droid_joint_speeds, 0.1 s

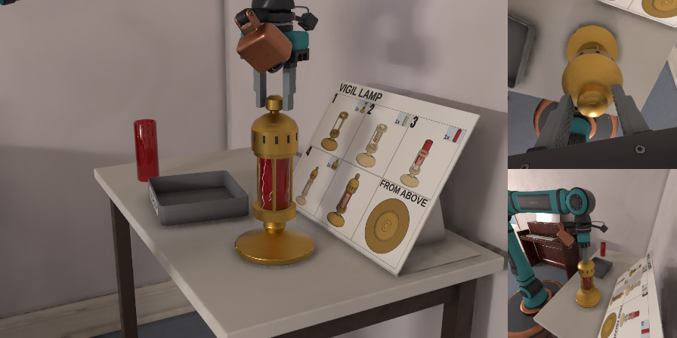R joints 0 -6 98 0 88 156, 593 -2 280, 0 0 -100, 41 -91 0, 45. Camera 29 -873 482, 49 82 -30, 86 -52 -1

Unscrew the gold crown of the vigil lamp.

[0.00, 0.00, 0.00, 0.00, 0.00, 0.00, 0.59]
